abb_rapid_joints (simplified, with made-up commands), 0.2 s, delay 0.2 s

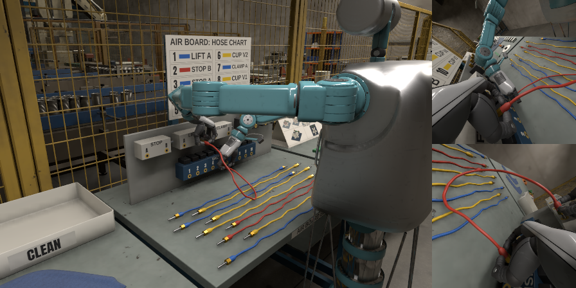R joints 76 2 -94 49 103 -41 -60, 560 65 51, 23 0 -97, -1 100 0, 9, tips 18 30 106, 18 63 107, 6 45 63. L joints 94 34 -98 62 128 -66 -72, 560 174 179, 2 0 -100, 0 100 0, 9, tips 19 -29 106, 19 -63 107, 6 -45 63. Torso joints 379. Base. Camera -265 934 541, 68 -67 -30, -70 -71 0
T_ROB_R: MoveAbsJ [76.1,2.0,-93.8,48.6,102.9,-41.1,-59.8], v10, fine, tool0;
T_ROB_R: g_MoveTo 9.4;
T_ROB_R: Set_thumb [18.4,29.5,106.3];
T_ROB_R: Set_index [18.2,62.5,107.3];
T_ROB_R: Set_middle [6.3,45.3,62.8];
T_ROB_L: MoveAbsJ [93.6,33.5,-98.3,61.9,128.4,-66.0,-72.0], v10, fine, tool0;
T_ROB_L: g_MoveTo 9.2;
T_ROB_L: Set_thumb [18.5,-29.5,106.4];
T_ROB_L: Set_index [19.2,-62.7,107.4];
T_ROB_L: Set_middle [6.4,-44.6,63.0];
Set_torso [379.3];
Set_base [0.0,0.0,0.0];

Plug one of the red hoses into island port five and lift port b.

T_ROB_R: MoveAbsJ [76.8,4.7,-96.8,56.5,98.8,-38.0,-51.4], v200, fine, tool0;
T_ROB_R: g_MoveTo 9.0;
T_ROB_R: Set_thumb [17.4,30.1,106.3];
T_ROB_R: Set_index [17.2,64.1,107.3];
T_ROB_R: Set_middle [6.3,44.3,72.7];
T_ROB_L: MoveAbsJ [93.9,37.2,-98.6,69.7,126.8,-63.6,-69.0], v200, fine, tool0;
T_ROB_L: g_MoveTo 9.4;
T_ROB_L: Set_thumb [17.5,-29.5,106.4];
T_ROB_L: Set_index [18.2,-63.7,107.4];
T_ROB_L: Set_middle [6.4,-44.3,70.3];
